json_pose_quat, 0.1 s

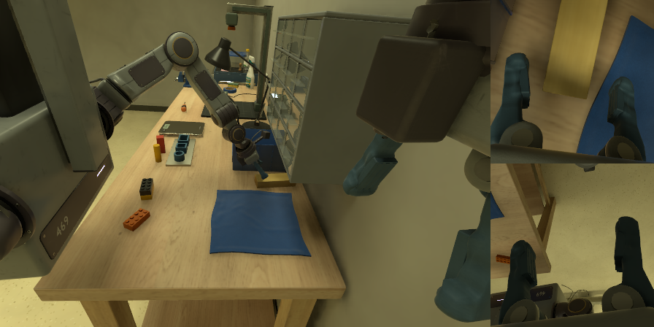R 423 -299 421, 0 0 -100, 0 -100 0, 72. L 498 307 68, 60 2 -80, 2 -100 0, 72. Base. Camera 307 -385 518, 16 84 -52, 99 -14 7
{"right": {"position": [0.423, -0.299, 0.421], "rotation": [0.000, -1.000, 0.000, 0.000], "gripper": 0.072}, "left": {"position": [0.498, 0.307, 0.068], "rotation": [0.005, -0.949, -0.011, -0.316], "gripper": 0.072}, "base": [0.000, 0.000, 0.000]}

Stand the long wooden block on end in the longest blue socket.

{"left": {"position": [0.512, 0.307, 0.049]}}
